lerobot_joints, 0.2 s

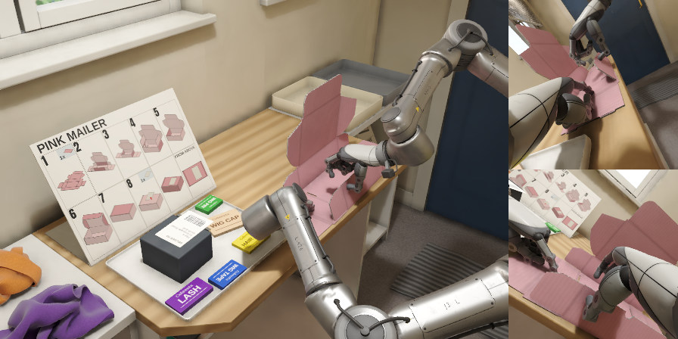R joints 113 33 -95 107 -126 80 -71, 607 40 863, 33 -2 -94, 94 -5 33, 23, tips 15 23 122, 17 78 124, 7 47 80, -11 43 71. L joints 48 56 -33 97 114 -63 -47, 650 185 784, 5 -38 -92, -13 91 -38, 0, tips 27 -85 102, 31 -118 131, 5 -43 69, -10 -40 63. Torso joints 506. Base. Camera 169 1100 1591, 48 -71 -52, -83 -56 0
{"right_j1.pos": 113.0, "right_j2.pos": 33.1, "right_j3.pos": -94.6, "right_j4.pos": 107.1, "right_j5.pos": -125.7, "right_j6.pos": 79.8, "right_j7.pos": -70.5, "right_grip.pos": 23, "right_thumb_x.pos": 15.2, "right_thumb_y.pos": 22.9, "right_thumb_z.pos": 122.1, "right_index_x.pos": 17.1, "right_index_y.pos": 78.5, "right_index_z.pos": 123.8, "right_middle_x.pos": 6.5, "right_middle_y.pos": 46.7, "right_middle_z.pos": 80.0, "right_ring_x.pos": -10.7, "right_ring_y.pos": 43.2, "right_ring_z.pos": 71.4, "left_j1.pos": 47.9, "left_j2.pos": 56.2, "left_j3.pos": -33.1, "left_j4.pos": 96.5, "left_j5.pos": 114.5, "left_j6.pos": -62.5, "left_j7.pos": -47.5, "left_grip.pos": 0, "left_thumb_x.pos": 27.1, "left_thumb_y.pos": -85.0, "left_thumb_z.pos": 102.3, "left_index_x.pos": 31.0, "left_index_y.pos": -118.4, "left_index_z.pos": 130.9, "left_middle_x.pos": 5.5, "left_middle_y.pos": -43.2, "left_middle_z.pos": 69.1, "left_ring_x.pos": -10.5, "left_ring_y.pos": -40.4, "left_ring_z.pos": 63.3, "t1.pos": 505.6, "forward.pos": 0.0, "left.pos": 0.0, "turn_left.pos": 0.0}

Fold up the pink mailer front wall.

{"right_j1.pos": 111.8, "right_j2.pos": 33.3, "right_j3.pos": -94.9, "right_j4.pos": 103.9, "right_j5.pos": -125.1, "right_j6.pos": 77.2, "right_j7.pos": -73.4, "right_grip.pos": 7, "right_thumb_x.pos": 16.8, "right_thumb_y.pos": 28.9, "right_thumb_z.pos": 121.1, "right_index_x.pos": 17.1, "right_index_y.pos": 78.5, "right_index_z.pos": 123.7, "right_middle_x.pos": 6.6, "right_middle_y.pos": 46.2, "right_middle_z.pos": 79.6, "right_ring_x.pos": -10.7, "right_ring_y.pos": 43.4, "right_ring_z.pos": 71.0, "left_j1.pos": 48.3, "left_j2.pos": 56.2, "left_j3.pos": -34.6, "left_j4.pos": 96.6, "left_j5.pos": 112.6, "left_j6.pos": -62.9, "left_j7.pos": -47.0, "left_grip.pos": 0, "left_thumb_x.pos": 27.2, "left_thumb_y.pos": -83.4, "left_thumb_z.pos": 103.2, "left_index_x.pos": 28.9, "left_index_y.pos": -92.0, "left_index_z.pos": 136.9, "left_middle_x.pos": 5.8, "left_middle_y.pos": -42.8, "left_middle_z.pos": 69.0, "left_ring_x.pos": -10.4, "left_ring_y.pos": -40.4, "left_ring_z.pos": 63.8, "t1.pos": 504.8, "forward.pos": 0.0, "left.pos": -0.1, "turn_left.pos": 0.0}
